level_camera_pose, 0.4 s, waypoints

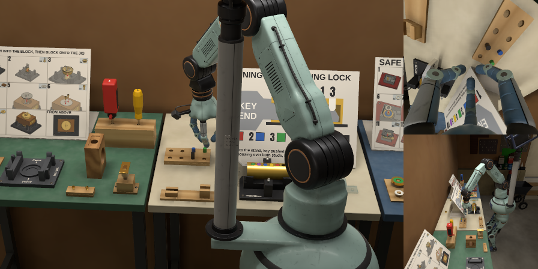R 25 1063 1685, 10 100 -1, 12 0 99, 22, tips 0 -19 146, 16 10 147, -16 9 146. Base. Camera 1163, 0 53 85, 100 -1 0
R506766671510600499512500599022t500500500i500500500m500500500 B500500500

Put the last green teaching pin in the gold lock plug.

R502776684510600500513499599022m501500500
